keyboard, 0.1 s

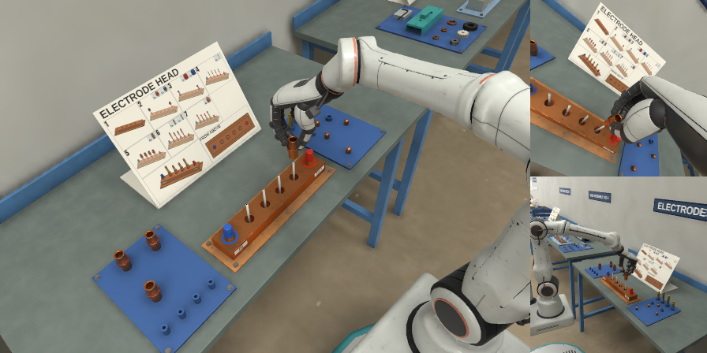R 24 656 723, -1 100 1, -75 -1 66, 15, tips 22 48 176, 34 85 178, 9 85 178, -14 60 80, -31 59 72. Base. Camera 826, -5 73 68, 100 7 0

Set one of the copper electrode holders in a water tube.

> f6 x15
